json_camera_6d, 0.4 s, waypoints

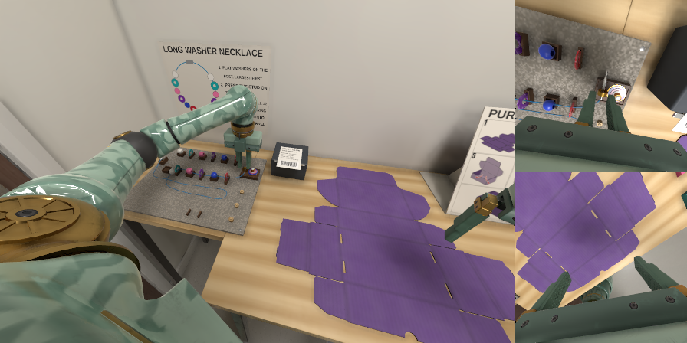R 366 126 275, 0 74 67, 79 41 -46, 110. L -46 -25 637, -2 78 63, 97 15 -17, 19. Base. Head 38 42. Camera 454, 0 -74 -67
{"right": {"position": [0.366, 0.126, 0.275], "rotation": [0.617, -0.527, 0.585, 0.787, 0.413, -0.458], "gripper": 0.110}, "left": {"position": [-0.046, -0.025, 0.637], "rotation": [0.227, -0.609, 0.760, 0.974, 0.154, -0.167], "gripper": 0.019}, "base": [0.000, 0.000, 0.000], "head": [0.665, 0.734]}

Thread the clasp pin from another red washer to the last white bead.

{"right": {"position": [0.366, 0.126, 0.276], "rotation": [0.617, -0.526, 0.585, 0.787, 0.413, -0.458], "gripper": 0.110}, "left": {"position": [-0.039, -0.033, 0.669], "rotation": [0.225, -0.575, 0.787, 0.974, 0.155, -0.165], "gripper": 0.019}, "base": [0.000, 0.000, 0.000], "head": [0.664, 0.734]}
